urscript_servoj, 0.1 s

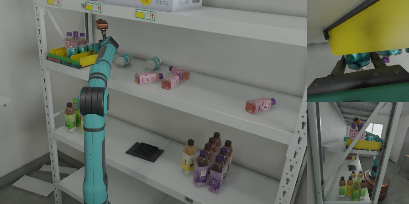R joints -23 -2 85 49 36 -51, 719 386 588, 61 74 -29, -77 64 0, 66. Base. Camera -874 -625 1043, 85 33 -40, 38 -92 5
servoj([-0.4018, -0.0335, 1.4844, 0.8478, 0.6216, -0.8914])
rq_move(103)
set_base([0.000, 0.000, 0.0000])

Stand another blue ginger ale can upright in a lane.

servoj([-0.4025, -0.0315, 1.4830, 0.8361, 0.6274, -0.8795])
rq_move(70)
